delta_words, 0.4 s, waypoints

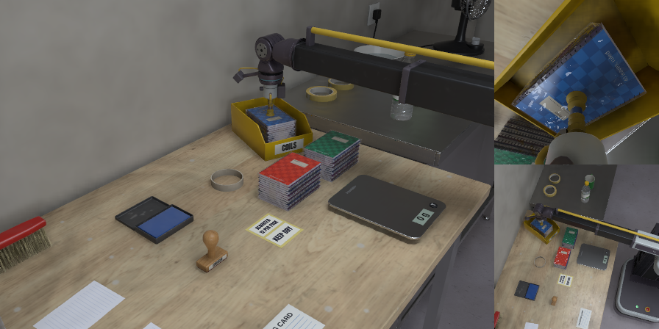R 56 555 1275, 0 100 0, 3 0 100, 0. Camera 636, -1 49 87, 100 2 0

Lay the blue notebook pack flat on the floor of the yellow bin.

R right 1 down 8 near 1
